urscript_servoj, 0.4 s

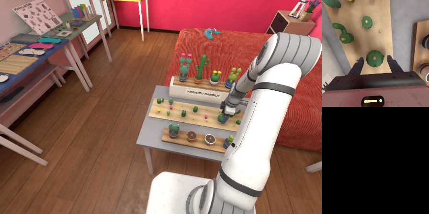R joints 15 42 107 0 32 -96, 559 -133 49, -1 0 -100, -99 14 1, 70. Torso joints 505. Base. Camera 0 163 752, 63 10 -77, 16 -99 0
servoj([0.2596, 0.7268, 1.8704, -0.0057, 0.5511, -1.6839])
rq_move(94)
set_torso([0.505])
set_base([0.000, 0.000, 0.0000])

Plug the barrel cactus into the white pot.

servoj([0.2609, 0.7525, 1.8707, -0.0052, 0.5216, -1.6859])
set_base([0.000, 0.000, -0.0001])
